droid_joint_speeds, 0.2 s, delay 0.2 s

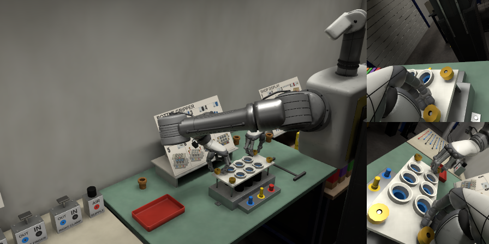R joints 43 59 -74 122 63 -41 -10, 486 -137 144, 1 -1 -100, 17 99 -1, 32, tips 15 26 134, 26 75 136, 7 74 135, -11 45 67. L joints 61 48 -80 104 108 -62 -78, 491 121 147, 0 1 -100, 69 72 1, 31, tips 15 -27 134, 26 -74 135, 6 -74 135, -11 -43 70. Torso joints 914. Base. Camera -432 1122 1016, 69 -59 -42, -66 -75 -1

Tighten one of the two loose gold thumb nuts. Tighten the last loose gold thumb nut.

[0.34, -0.43, 0.02, -0.63, 1.01, -1.17, -2.09, 0.69, 0.000, 0.000, 0.000, 0.000, 0.000, 0.000, 0.000, 0.000, 0.000, 0.000, 0.000, 0.000, -0.68, 0.26, 0.22, 0.59, -2.19, 0.57, 2.88, 0.69, 0.000, 0.000, 0.000, 0.000, 0.000, 0.000, 0.000, 0.000, 0.000, 0.000, 0.000, 0.006, -0.001, 0.000, 0.000, 0.00]
